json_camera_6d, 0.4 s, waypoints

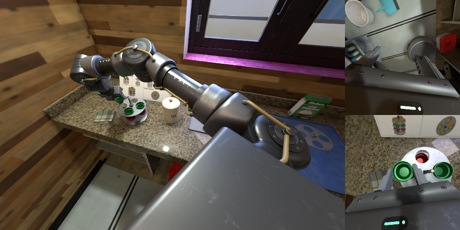R -328 -109 699, -4 14 99, 100 -4 4, 51. L -531 379 138, 0 68 73, 73 -50 47, 110. Base. Head -43 47. Camera 601, 0 -68 -73
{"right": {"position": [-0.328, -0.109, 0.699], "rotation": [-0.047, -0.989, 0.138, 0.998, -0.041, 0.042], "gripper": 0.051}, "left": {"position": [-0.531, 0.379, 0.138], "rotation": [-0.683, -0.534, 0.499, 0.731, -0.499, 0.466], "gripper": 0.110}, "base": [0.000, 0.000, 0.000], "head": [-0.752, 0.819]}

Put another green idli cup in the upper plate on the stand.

{"right": {"position": [-0.320, -0.080, 0.721], "rotation": [-0.047, -0.989, 0.138, 0.998, -0.042, 0.042], "gripper": 0.041}, "left": {"position": [-0.531, 0.380, 0.138], "rotation": [-0.683, -0.534, 0.499, 0.731, -0.498, 0.467], "gripper": 0.110}, "base": [0.000, 0.000, 0.000], "head": [-0.750, 0.820]}
